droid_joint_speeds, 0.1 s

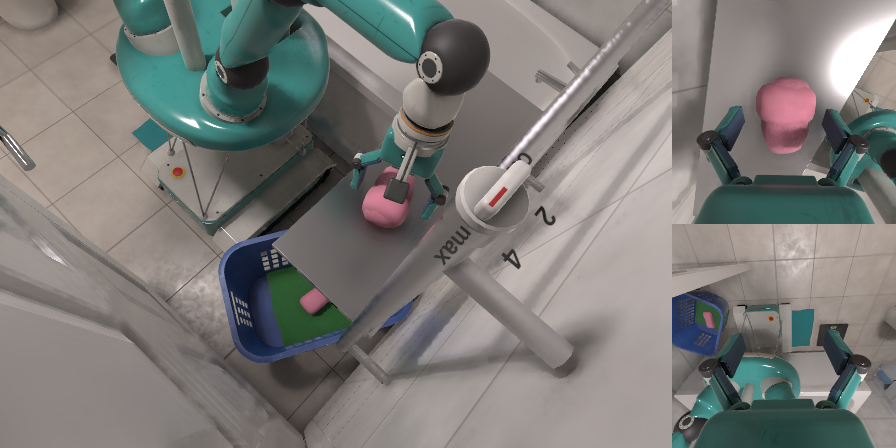R joints -12 28 71 -20 86 14, 524 -197 935, 0 0 -100, 0 -100 0, 96. L joints 80 0 60 8 92 -62, 156 641 1039, 21 10 -97, 31 -95 -3, 96. Torso joints 361. Camera 437 723 1591, -33 -19 -93, -68 73 9

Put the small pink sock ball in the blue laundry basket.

[-0.01, 0.00, 0.00, 0.00, 0.00, 0.01, 0.00, 0.00, 0.00, 0.14, 0.00, -0.13, -0.01, 0.00, 0.000]
